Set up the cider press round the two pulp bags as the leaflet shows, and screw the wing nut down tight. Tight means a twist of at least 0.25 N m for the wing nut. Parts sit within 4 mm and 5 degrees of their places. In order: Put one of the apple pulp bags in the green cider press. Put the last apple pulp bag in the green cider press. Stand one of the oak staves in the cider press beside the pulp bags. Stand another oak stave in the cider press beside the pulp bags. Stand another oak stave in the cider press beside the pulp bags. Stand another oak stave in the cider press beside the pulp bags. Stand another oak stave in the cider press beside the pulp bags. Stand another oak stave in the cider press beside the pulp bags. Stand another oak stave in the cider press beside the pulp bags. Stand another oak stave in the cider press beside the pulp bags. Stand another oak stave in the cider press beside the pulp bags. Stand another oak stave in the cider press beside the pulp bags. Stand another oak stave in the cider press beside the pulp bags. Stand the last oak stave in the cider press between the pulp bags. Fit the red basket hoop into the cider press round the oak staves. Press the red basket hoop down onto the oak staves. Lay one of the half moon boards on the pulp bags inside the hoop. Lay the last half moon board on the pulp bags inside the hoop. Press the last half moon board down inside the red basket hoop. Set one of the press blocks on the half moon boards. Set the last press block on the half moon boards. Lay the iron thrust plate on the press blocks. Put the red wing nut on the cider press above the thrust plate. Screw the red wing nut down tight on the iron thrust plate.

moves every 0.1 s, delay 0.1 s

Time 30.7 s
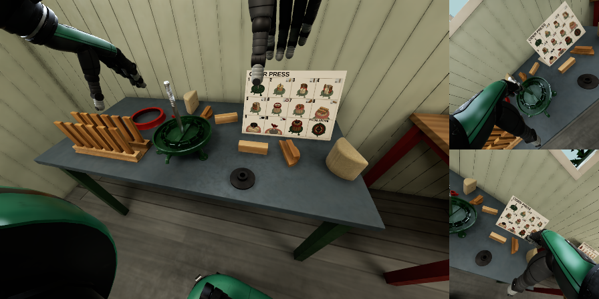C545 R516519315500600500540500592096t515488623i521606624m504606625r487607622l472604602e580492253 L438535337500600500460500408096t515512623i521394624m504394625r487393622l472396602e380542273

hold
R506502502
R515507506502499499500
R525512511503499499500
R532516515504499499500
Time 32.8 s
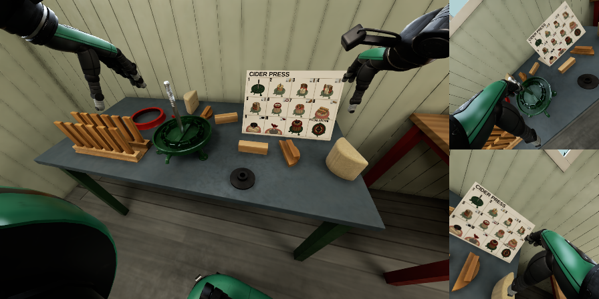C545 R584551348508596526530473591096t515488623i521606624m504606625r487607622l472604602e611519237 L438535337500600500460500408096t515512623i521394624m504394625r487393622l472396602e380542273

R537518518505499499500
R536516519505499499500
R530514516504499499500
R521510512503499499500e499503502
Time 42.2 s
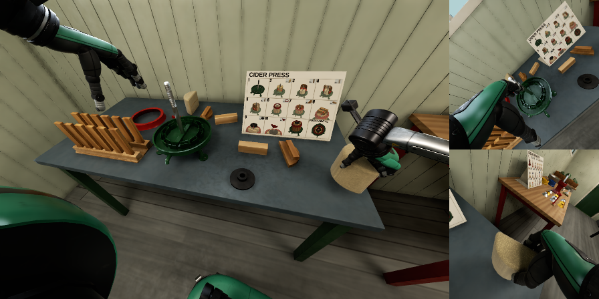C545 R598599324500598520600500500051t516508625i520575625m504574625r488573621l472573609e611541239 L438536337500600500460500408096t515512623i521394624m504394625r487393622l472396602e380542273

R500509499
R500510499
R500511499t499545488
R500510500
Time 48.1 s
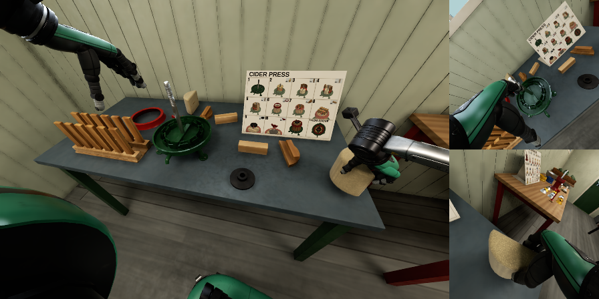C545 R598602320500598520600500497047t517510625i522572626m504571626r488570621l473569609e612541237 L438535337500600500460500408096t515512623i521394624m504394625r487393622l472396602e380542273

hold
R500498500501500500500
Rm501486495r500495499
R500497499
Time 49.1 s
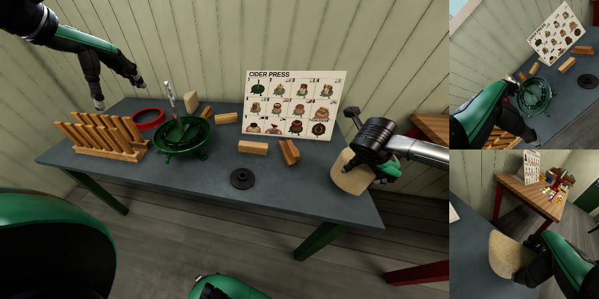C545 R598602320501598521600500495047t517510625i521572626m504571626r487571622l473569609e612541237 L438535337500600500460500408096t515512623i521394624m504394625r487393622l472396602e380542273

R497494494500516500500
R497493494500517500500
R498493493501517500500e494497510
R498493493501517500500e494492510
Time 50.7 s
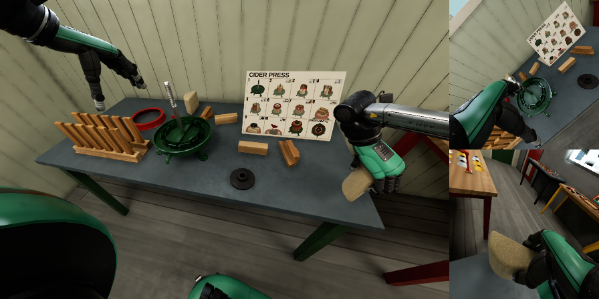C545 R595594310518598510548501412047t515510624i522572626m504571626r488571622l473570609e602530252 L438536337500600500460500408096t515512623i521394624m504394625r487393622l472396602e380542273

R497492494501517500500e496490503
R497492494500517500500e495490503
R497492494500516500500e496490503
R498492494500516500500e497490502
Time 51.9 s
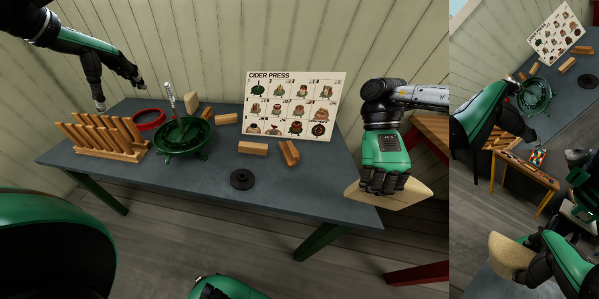C545 R592588303519598495472501404046t515510624i522572626m504571626r488571622l473570609e601523252 L438536337500600500460500408096t515512623i521394624m504394625r487393622l472396602e380542273

R498493495500517500500
R498492495500517500500
R498492494500517499500
R498492495500517499500
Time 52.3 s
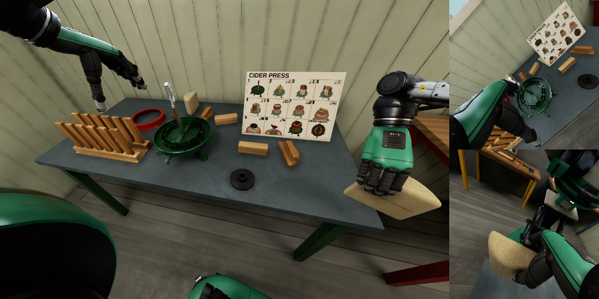C545 R591586300517598490448501414046t515510624i522572626m504571626r488571622l473570609e603523249 L438536337500600500460500408096t515512623i521394624m504394625r487393622l472396602e380542273

R498493495500517500500e506496492
R498491495500517500500 Le501502502
R498489495500517500500
R498490496499517500500
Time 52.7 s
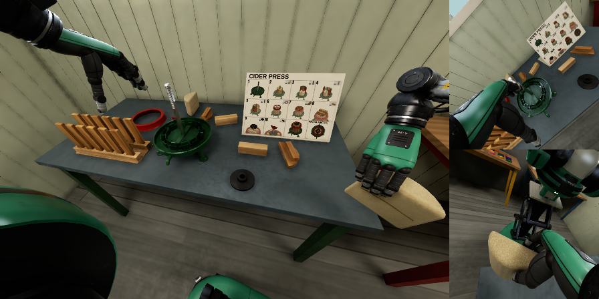C545 R591584299514598487428501431046t515510624i522572626m504571626r488571622l473570609e607522245 L438536337500600500460500408096t515512623i521394624m504394625r487393622l472396602e380542273

R499487497499517500500
R499487497499517500500e506494490
R499486497499517500500
R500485497499517501500
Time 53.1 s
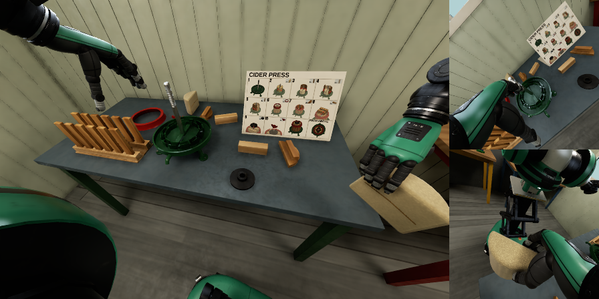C545 R590579297510598483412500452046t515510624i522572626m504571626r488571622l473570609e610520239 L438535337500600500460500408096t515512623i521394624m504394625r487393622l472396602e380542273

R500484498499517501500
R500484498499517500500
R501482497498517500500
R502481498498517501500
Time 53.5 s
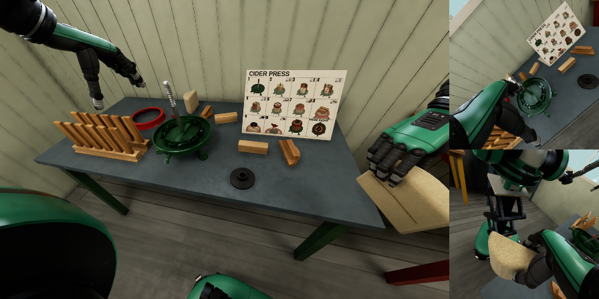C545 R590573295504598480403499476046t515511624i522572626m504571626r488571622l473569609e613518233 L438535337500600500460500408096t515512623i521394624m504394625r487393622l472396602e380542273

R502480499498517501500
R502479500499517501500
R501480500498516501500
R500481499498516501500
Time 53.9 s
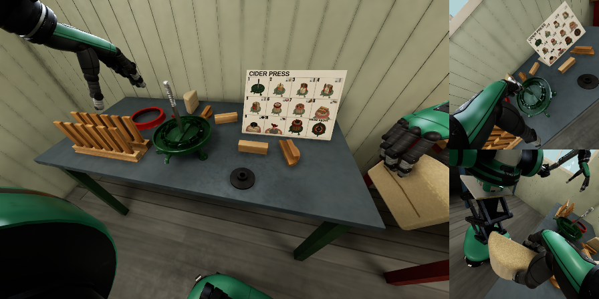C545 R590565295496597478400497502046t515511624i522572626m504571626r488570621l473569609e615517226 L438535337500600500460500408096t515512623i521394624m504394625r487393622l472396602e380542273

R500481498498517501500t503545487i498474491m501485494r500496499l500498500
R502480499498517501500
R502480499498517501500
R502480499498517500500
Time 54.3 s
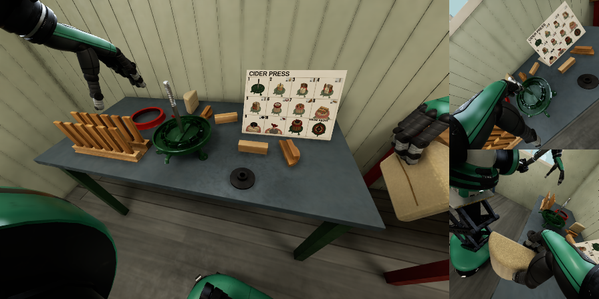C545 R591558295489597477404496527046t515510624i520572626m504571625r488570621l473569609e617515220 L438535337500600500460500408096t515512623i521394624m504394625r487393622l472396602e380542273

R502480499498517500500
R502479499498517501500
R501480499498516502500
R501484499499513501500
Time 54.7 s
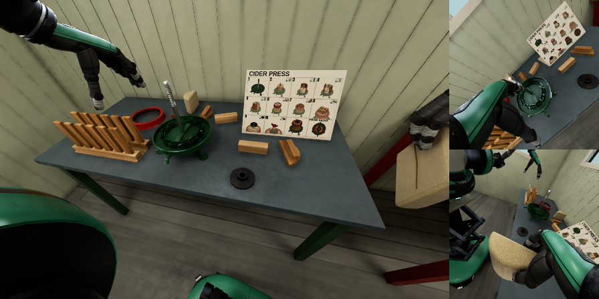C545 R591550294483596478414496551046t515510624i519572626m504571625r488570621l473568609e618514213 L438535337500600500460500408096t515512623i521394624m504394625r487393622l472396602e380542273

R501489499499508500500
R500493500499504500500
hold
hold
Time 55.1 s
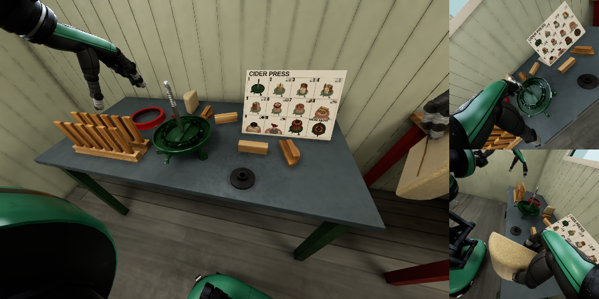C545 R592545294479596480422496563046t515510624i519572626m504571625r488570621l473568609e619513209 L438535337500600500460500408096t515512623i521394624m504394625r487393622l472396602e380542273

R500498499
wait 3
R499498499
hold
R500497499
hold
Rm500486495r500498500l499499500
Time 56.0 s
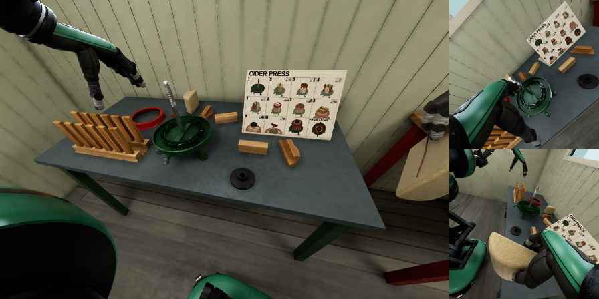C545 R592545294479596480422496563046t515510624i519572626m504571625r488570621l473568609e619514209 L438535337500600500460500408096t515512623i521394624m504394625r487393622l472396602e380542273

R499498501502500499500
R498497504504500496500
R498496507507500493500
R497496510511500491500
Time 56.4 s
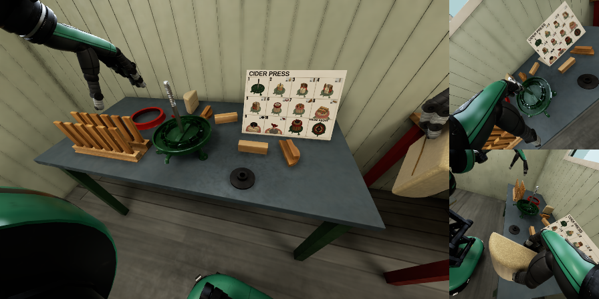C545 R591545296483597484422497563046t515511624i519572626m503571625r487570621l472568609e619513209 L438535337500600500460500408096t515512623i521394624m504394625r487393622l472396602e380542273

R496497511512500489500
R496497511512501489500
R497497510511501491500e499495494
R498497507508500493500
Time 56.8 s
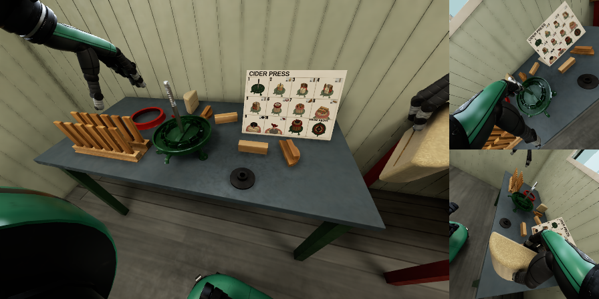C545 R591545301499600501422499563046t515511624i519572626m503571625r487570621l472568609e619513207 L438535337500600500460500408096t515512623i521394624m504394625r487393622l472396602e380542273

R498497503504500496500
hold
hold
hold
R500500500e502506501 L500502500
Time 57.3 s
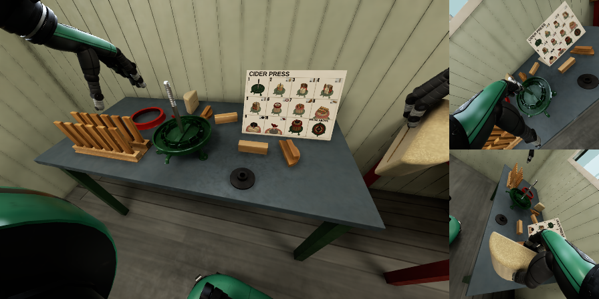C545 R591545303504600507422499563046t515511624i519572626m503571625r487570621l472568609e618512205 L438535337500600500460500408096t515512623i521394624m504394625r487393622l472396602e380542273

R500507501t501545487i501474491r500497500l500498500e504519504 L500509501e502512504
R500516501e506533506 L500517501499500500500e505526510
R500525501499500500500e508543508 L500525502e507536513
R501525502e507543507 L501526502e507538511
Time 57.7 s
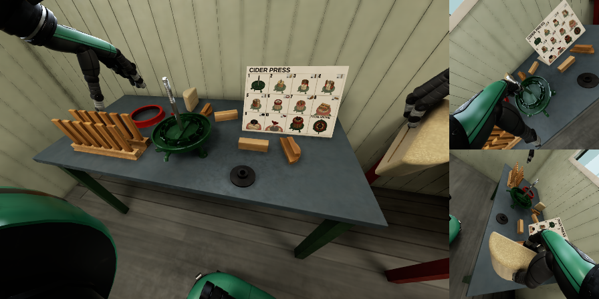C546 R590546302504600507422499563046t515510624i520572626m503571625r487570622l472568609e620516206 L437536336500600499460499408096t515512623i521394624m504394625r487393622l472396602e380543273

R500523500e506540507 L500525500e507536511
R499519498e505536507 L499522498e506533511
R499517498e505535507 L499520498e506531512
R499518499e505536508 L499520499e507531513
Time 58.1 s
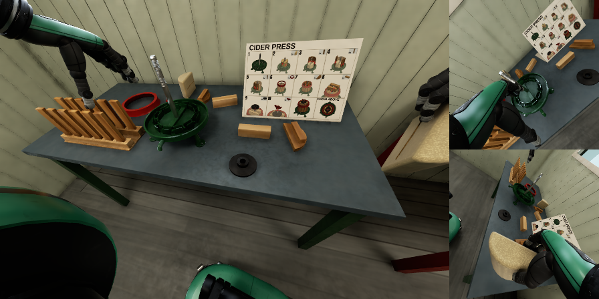C549 R588545297505600507422500562046t515510624i520572626m504571625r487570622l472568609e620521203 L435534330500600499460499408096t515512623i521394624m504394625r487393622l472396602e381547272

R499517500e505536508 L500519500e507530514
R499513499e505535509 L499516499e507528515
R499506497e504532510 L499510497e506522515
R499498497e502521507 L499502497501500500500
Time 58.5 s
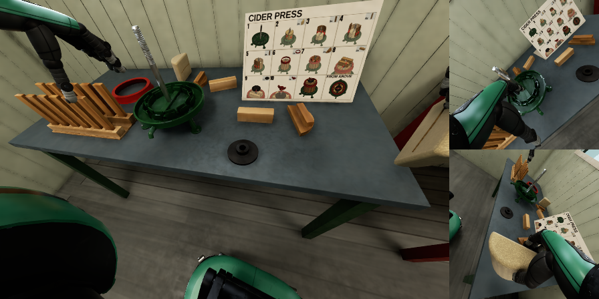C552 R585540292505600507421499562046t515510624i520572626m504571625r487570622l472568609e621524201 L432530324500600499461499408096t515512623i521394624m504394625r487393622l472396602e381547271

R499495498501500500500e500507504 L499498497e502503504
hold
hold
hold
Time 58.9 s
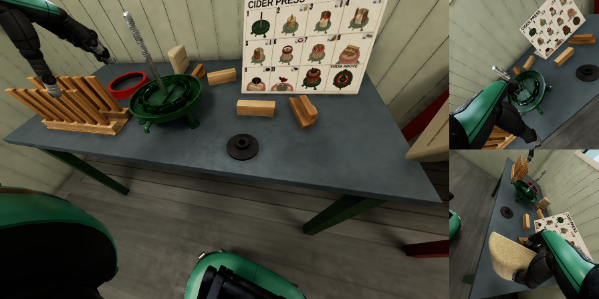C553 R584537290505600508421499562046t515510624i520572626m504571625r487570622l472568609e621526202 L431526322500600500461500408096t515512623i521394624m504394625r487393622l472396602e382547272

hold
R499498499 B503504505
B509511513
B515519521
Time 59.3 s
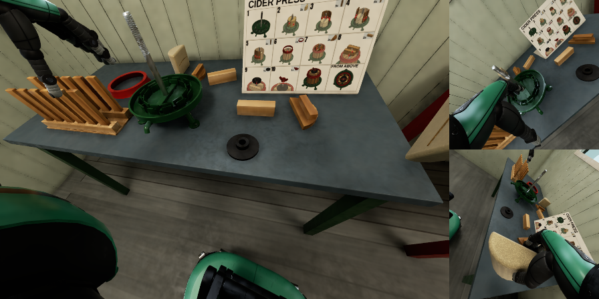C553 R584537290504600508421499562046t515510624i520572626m504571625r487570622l472568609e620526202 L431526322500600500461500408096t515512623i521394624m504394625r487393622l472396602e381547273

B520526530
B525533537
B529539543
B532543549
